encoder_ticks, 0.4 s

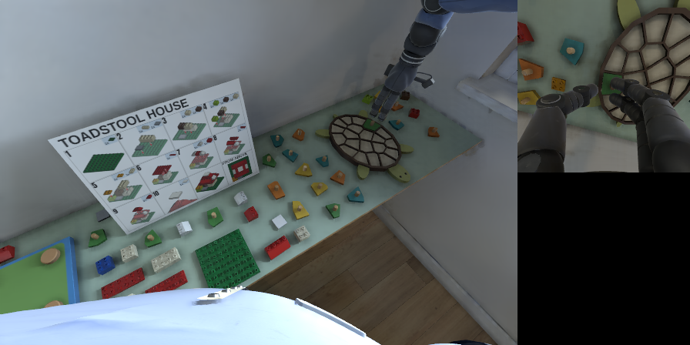R joints 113 34 -125 91 -67 18 -5, 848 -269 79, 0 0 -100, -87 50 0, 19, tips 0 -21 176, 15 21 178, -15 21 178. Torso joints 607. Base. Camera 127 11 612, 56 13 -82, 22 -97 0
3333,2433,620,3088,1282,2254,1993,19,0,-21,176,15,21,178,-15,21,178,607,0,0,2048

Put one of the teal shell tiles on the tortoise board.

3350,2438,601,3074,1284,2270,1779,18,0,-21,177,15,19,177,-15,19,177,606,0,0,2048
